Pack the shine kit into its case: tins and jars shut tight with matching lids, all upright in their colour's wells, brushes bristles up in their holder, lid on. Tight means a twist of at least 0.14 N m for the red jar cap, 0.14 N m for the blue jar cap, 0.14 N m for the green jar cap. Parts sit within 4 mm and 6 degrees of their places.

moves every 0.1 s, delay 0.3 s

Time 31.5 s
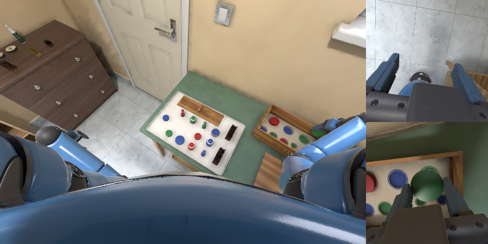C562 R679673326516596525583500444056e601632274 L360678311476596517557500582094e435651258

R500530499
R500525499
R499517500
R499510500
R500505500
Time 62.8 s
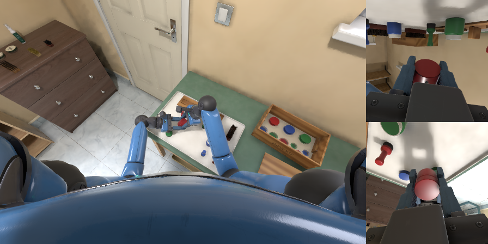C562 R498674341458590510511516402042e546650265 L500681342595530510495486599041e444651258

R500499501490525503500
R500499501490524503500
R500500500502496500500 L500500500500500500500
hold
hold
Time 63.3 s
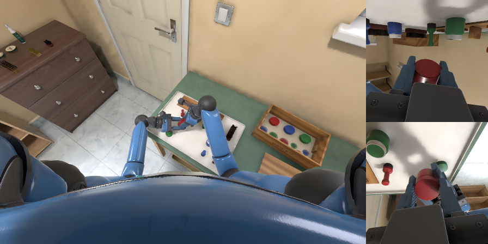C562 R498674341458590510466495406042e546650264 L500681342595530509495486599041e444651258

hold
hold
R500499500497507500500
R500499500494514501500
R500499500495511501500
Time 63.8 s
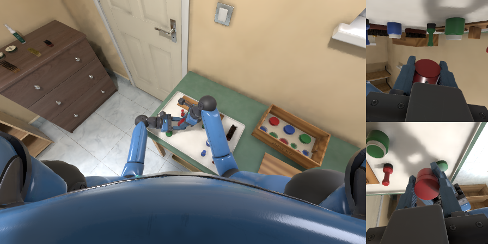C562 R498674341458590511470497405042e546650265 L500681342595530509495486599041e444651258

hold
R501499500499503500500
hold
R500499500499503500500 L500500501501497500523
hold
R500499500
R500499500499502501500 L500500500
